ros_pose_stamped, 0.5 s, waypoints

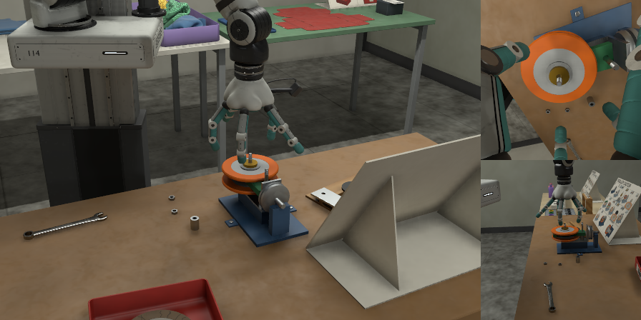R 335 432 152, 0 0 -100, 65 -76 0, 120, tips 0 -68 147, 112 -37 130, 40 54 146, -40 56 147, -113 -37 129. Camera 1439 381 664, -89 3 -45, 3 100 1
pose: {position: {x: 0.3351, y: 0.4324, z: 0.1523}, orientation: {x: -0.937, y: -0.349, z: -0.001, w: 0.002}}
gripper: {position: 0.1198}
thumb: {thumb_x: 0.0000, thumb_y: -0.0677, thumb_z: 0.1466}
index: {index_x: 0.1125, index_y: -0.0367, index_z: 0.1295}
middle: {middle_x: 0.0397, middle_y: 0.0544, middle_z: 0.1463}
ring: {ring_x: -0.0405, ring_y: 0.0556, ring_z: 0.1467}
little: {little_x: -0.1130, little_y: -0.0369, little_z: 0.1290}

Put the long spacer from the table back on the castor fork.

pose: {position: {x: 0.3753, y: 0.3887, z: 0.1674}, orientation: {x: -0.937, y: -0.349, z: 0.000, w: 0.001}}
gripper: {position: 0.0847}
thumb: {thumb_x: 0.0000, thumb_y: -0.0556, thumb_z: 0.1466}
index: {index_x: 0.1127, index_y: -0.0367, index_z: 0.1299}
middle: {middle_x: 0.0265, middle_y: 0.0371, middle_z: 0.1463}
ring: {ring_x: -0.0272, ring_y: 0.0383, ring_z: 0.1467}
little: {little_x: -0.1132, little_y: -0.0371, little_z: 0.1288}
